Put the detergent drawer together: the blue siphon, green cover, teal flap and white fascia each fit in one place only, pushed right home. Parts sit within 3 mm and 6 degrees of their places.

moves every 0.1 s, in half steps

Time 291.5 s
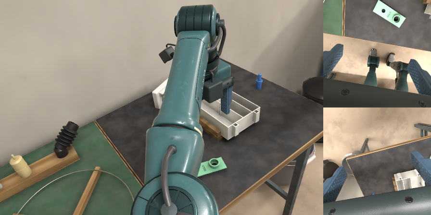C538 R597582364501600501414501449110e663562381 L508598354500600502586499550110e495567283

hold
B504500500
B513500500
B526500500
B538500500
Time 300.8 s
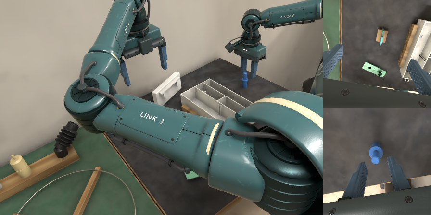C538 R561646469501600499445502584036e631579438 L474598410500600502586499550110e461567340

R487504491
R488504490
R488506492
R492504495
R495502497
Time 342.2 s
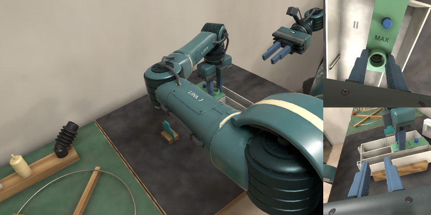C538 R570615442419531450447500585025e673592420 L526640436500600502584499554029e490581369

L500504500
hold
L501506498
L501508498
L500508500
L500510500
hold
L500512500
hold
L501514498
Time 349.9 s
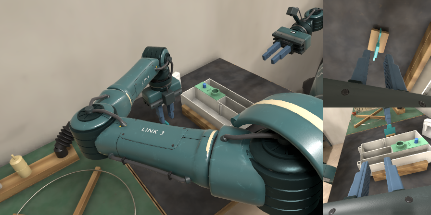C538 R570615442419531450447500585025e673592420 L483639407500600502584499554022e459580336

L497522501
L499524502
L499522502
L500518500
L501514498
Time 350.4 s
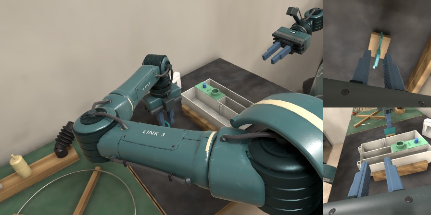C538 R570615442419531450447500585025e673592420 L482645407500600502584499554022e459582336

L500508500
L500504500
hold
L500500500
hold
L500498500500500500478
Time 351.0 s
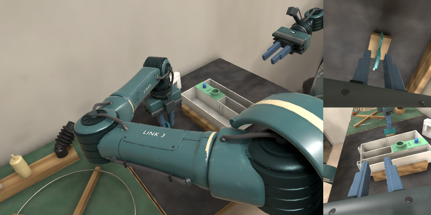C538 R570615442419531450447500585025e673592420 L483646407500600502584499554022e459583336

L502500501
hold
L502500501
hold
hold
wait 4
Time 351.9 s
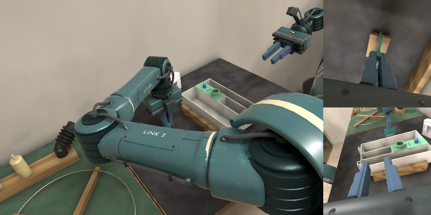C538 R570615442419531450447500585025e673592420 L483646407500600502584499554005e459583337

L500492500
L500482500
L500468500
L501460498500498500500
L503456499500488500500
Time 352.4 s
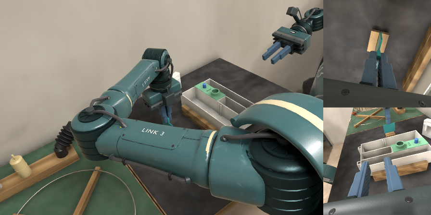C538 R570615442419531450447500585025e673592420 L483639407500600502583499556005e459580336

L505458503500478500500
L511462505500472500500
L517464504500470500500
L519472503500468500500
L521480504500468500500
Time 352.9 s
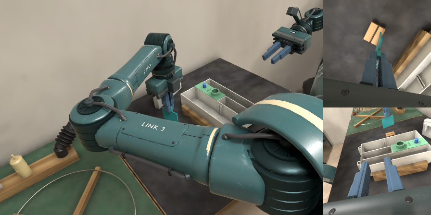C538 R570615442419531450447500585025e673592420 L487629408499600502564499576005e460576338

L523486505500468500500
L526490505500468500500
L526492505500468500500
L524492506500468500500
L526492507501468498500
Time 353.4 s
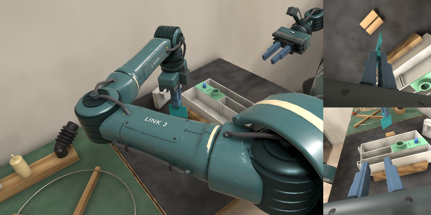C538 R570615442419531450447500585025e673592420 L494627409498600502538499592005e462575342

L527492506501470498500
L529494507500470500500
L532496509500468500500e512490522
L532496509500468500500
L532496509500468500500
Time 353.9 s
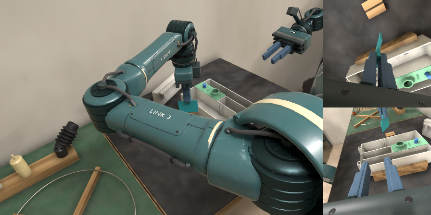C538 R570615442419531450447500585025e673592420 L502625411498600501509499600005e465574346

L532498509500468500500
L534496510500468500500
L533496512500468500500
L532498513500470500500
L532500513501468498500
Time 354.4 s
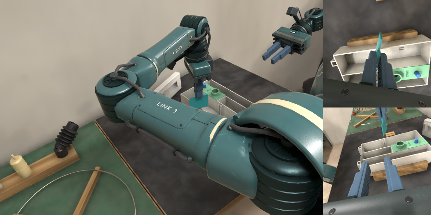C538 R570615442419531450447500585025e673592420 L511624414498600500479499598005e469573352

L533500512501468498500
L534504510500468500500
L534506510500470500500
L531510511500472500500
L525510509502476501500
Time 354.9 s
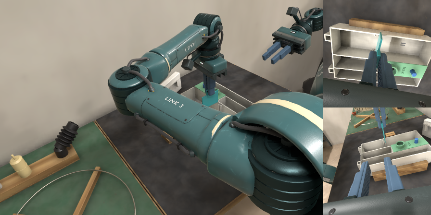C538 R570615442419531450447500585025e673592420 L520626417498600500452499587005e475574358

L517506506502484501500
L512502503500490500500
L506502502
hold
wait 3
L499502497
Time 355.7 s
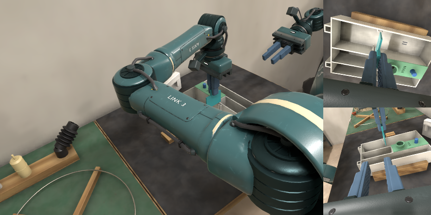C538 R570615442419531450447500585025e673592420 L523627418498600500446499584005e476574359

L499504497
L498506499
L498506499
L499506497
L501506498
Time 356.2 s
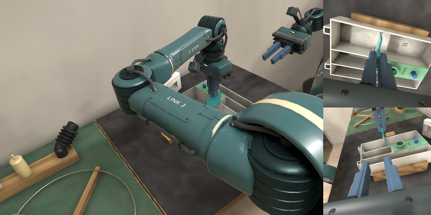C538 R570615442419531450447500585025e673592420 L522628417498600500446499584005e476575359

L500508500
L500508500
L500506500
L500506500
L500506500
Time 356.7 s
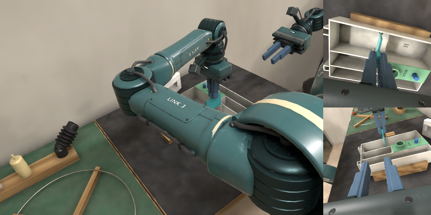C538 R570615442419531450447500585025e673592420 L522630417498600500446499584005e476576359

L500506500
L500506500
L501508498
L501510498
L501510498
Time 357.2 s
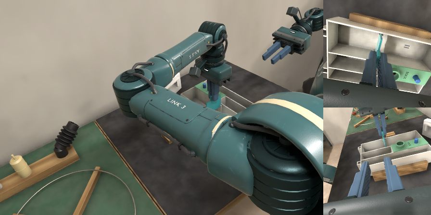C538 R570615442419531450447500585025e673592420 L522632417497600501446498584005e476577359

L500510500
L500510500
L500510500
L500512500
L500512500
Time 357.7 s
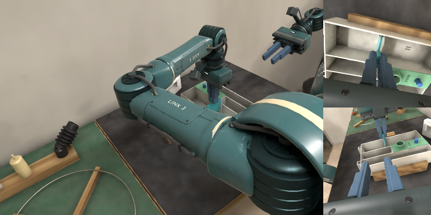C538 R570615442419531450447500585025e673592420 L522635417498600500446499584005e476578359

L500510500
L500510500
L500512500
L500512500
L500510500
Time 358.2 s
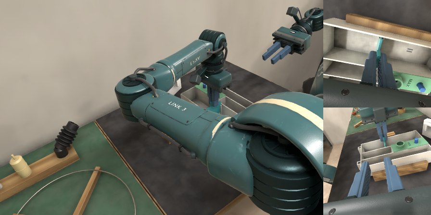C538 R570615442419531450447500585025e673592420 L522638417498600500446499584005e476580359

L500510500
L500510500
L500510500
L500508500
L500506500
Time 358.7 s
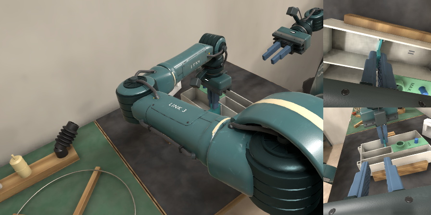C538 R570615442419531450447500585025e673592420 L522641417498600500446499584005e476581359

L500504500
L500504500
L500504500
L500504500
L500504500
L500506500
L501510498
hold
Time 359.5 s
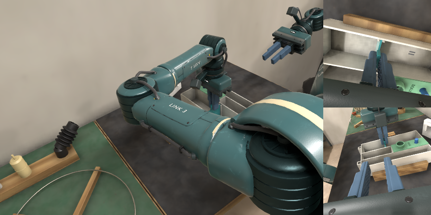C538 R570614442419531450447500585025e673592420 L522641417498600501446498584005e476582359

L500500500
hold
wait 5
L501504498
L501510498
L501516498
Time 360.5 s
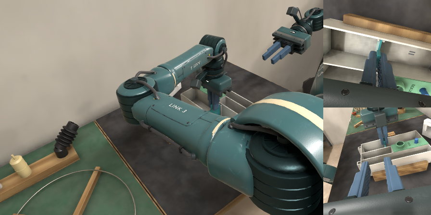C538 R570614442419531450447500585025e673592420 L522641417498600501446498584005e476582359

L501518498
L501520498
L501522498
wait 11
L500508500
L501514498
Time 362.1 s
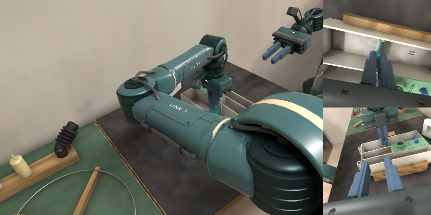C538 R570615442419531450447500585025e673592420 L522641418498600500446498584005e477582359

hold
L502512497
L501508498
L501506498
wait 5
L499504497
L499502497
hold
hold
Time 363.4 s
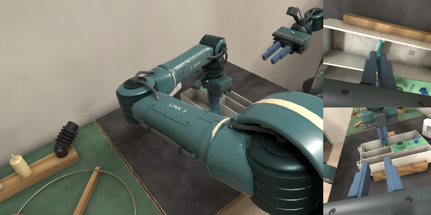C538 R570615442419531450447500585025e673592420 L522641417498600500446498584005e476582359

hold
hold
hold
L501500498
hold
hold
hold
hold
hold
hold
hold
L500498500
hold
hold
hold
hold
hold
hold
L501500498
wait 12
L501504498
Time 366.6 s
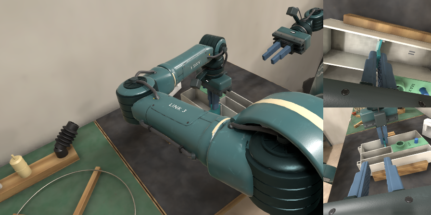C538 R570615442419531450447500585025e673592420 L522641417498600500446498584005e476582359

L500510500
L500516500
L500520500
L500526500
L499530497
L499534497
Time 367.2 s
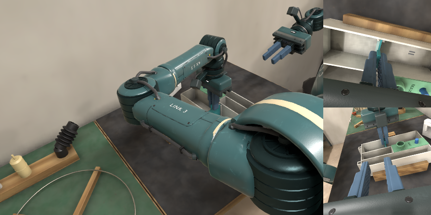C538 R570614441419531450447500585025e673592420 L522642418497600501446498584005e477582359

hold
L499534497
L499534497
L499534497
L499534497
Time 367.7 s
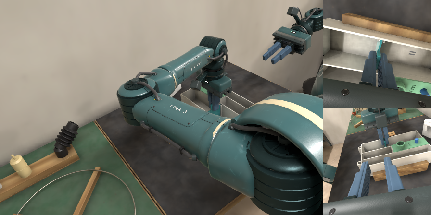C538 R570614441419531450447500585025e673592420 L523642418498600501446498584006e476582359

L499534497
L499534497
L499536497
hold
hold
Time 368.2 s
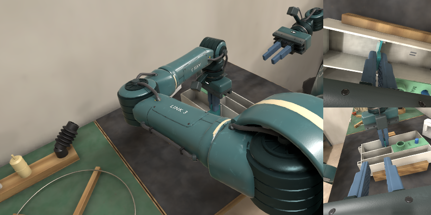C538 R570614441419531450447500585025e673592420 L523643418498600501446498584006e477583359

L498534496
L498536496
hold
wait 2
L497514501498500499519
L498524499497498501500
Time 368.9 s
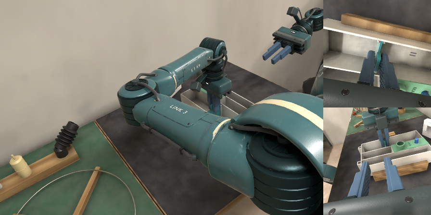C538 R570615442419531450447500585025e673592420 L522644418498600501446498584015e477583359

hold
L501500498500500500500
L500488500
L500492500
L500494500
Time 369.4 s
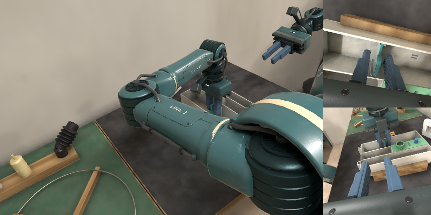C538 R570614442419531450447500585025e673592420 L522645417498600500446499584024e477584359

L500494500
hold
hold
hold
L500494500
L501486498
